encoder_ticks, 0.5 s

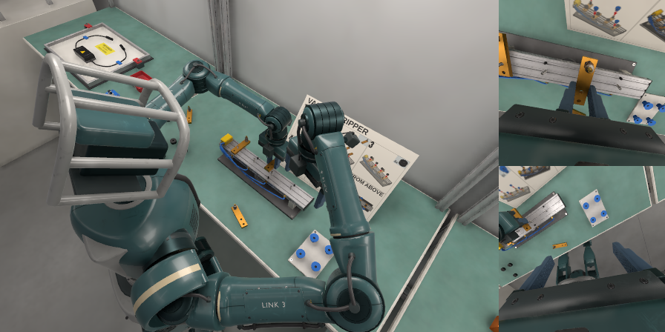R joints 111 35 -72 99 -66 115 -107, 393 -139 363, 0 0 -100, 0 -100 0, 110. L joints 100 28 -100 95 -82 83 82, 470 91 139, 0 0 -100, 28 -96 0, 23. Torso joints 419. Base. Camera 97 -398 923, 30 53 -80, 87 -49 0
3314,2441,1225,3174,1299,3359,828,110,3183,2364,905,3129,1116,2997,2982,23,419,0,0,2048

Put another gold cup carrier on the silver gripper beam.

3314,2441,1225,3174,1299,3359,828,110,3160,2359,895,3125,1098,2973,2994,0,419,0,0,2048
